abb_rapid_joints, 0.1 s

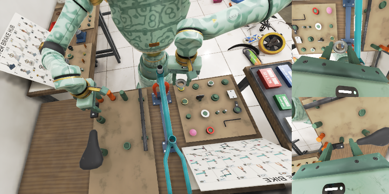R joints 64 46 -48 100 123 -140 5, 494 -288 273, 0 0 -100, 100 1 0, 54. L joints 103 28 -98 109 114 -95 96, 462 77 297, 15 -4 -99, -26 -97 0, 45. Torso joints 322. Base. Camera 746 -36 787, -44 -7 -90, 10 99 -13
T_ROB_R: MoveAbsJ [63.7,46.2,-48.1,100.1,123.1,-139.6,5.3], vmax, fine, tool0;
T_ROB_R: g_MoveTo 53.7;
T_ROB_L: MoveAbsJ [103.1,28.1,-98.1,109.1,113.5,-95.4,95.7], vmax, fine, tool0;
T_ROB_L: g_MoveTo 44.6;
Set_torso [322.1];
Set_base [0.0,0.0,0.0];

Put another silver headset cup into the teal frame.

T_ROB_R: MoveAbsJ [63.7,46.2,-48.0,100.1,123.0,-139.6,5.3], vmax, fine, tool0;
T_ROB_L: MoveAbsJ [108.9,25.3,-97.5,112.8,118.5,-96.9,102.2], vmax, fine, tool0;
T_ROB_L: g_MoveTo 34.7;
